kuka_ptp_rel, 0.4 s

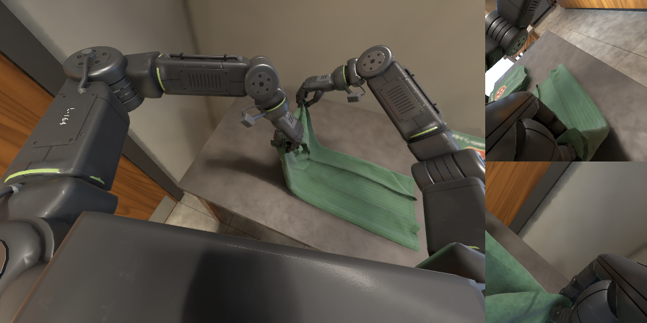R joints 64 37 -53 80 97 -70 -43, 590 -120 208, 5 17 -98, 26 95 18, 2, tips 16 32 104, 17 46 107, 6 46 107, -11 39 102, -23 39 92. L joints 91 24 -91 107 105 -58 -27, 395 -59 209, 1 4 -100, 27 96 5, 0, tips 11 -36 103, 14 -49 105, 3 -48 105, -11 -43 103, -24 -44 92. Torso joints 753. Base. Camera 121 10 586, 50 8 -86, 16 -99 0

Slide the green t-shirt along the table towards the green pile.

R: PTP_REL {A1 2.80, A2 4.75, A3 -2.34, A4 0.85, A5 6.24, A6 -0.06, A7 -2.46}
R: GRIP(0.0)
L: PTP_REL {A1 2.83, A2 -5.06, A3 0.52, A4 -1.56, A5 -0.19, A6 -0.66, A7 5.10}
SET_torso({t1 -1.0})
